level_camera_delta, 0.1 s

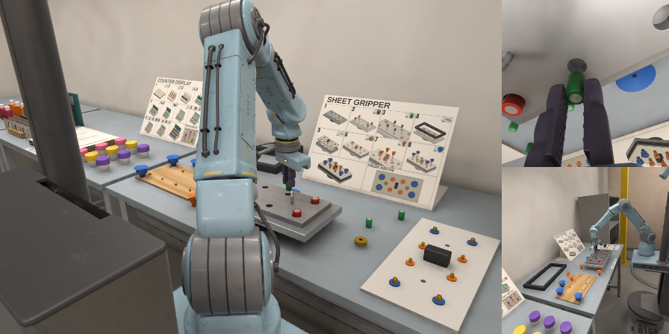R 83 412 942, 1 100 1, -49 -1 87, 15. Base. Camera 1370, -1 37 93, 100 4 0

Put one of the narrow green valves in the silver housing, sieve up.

R498503499500500500495 B500500500
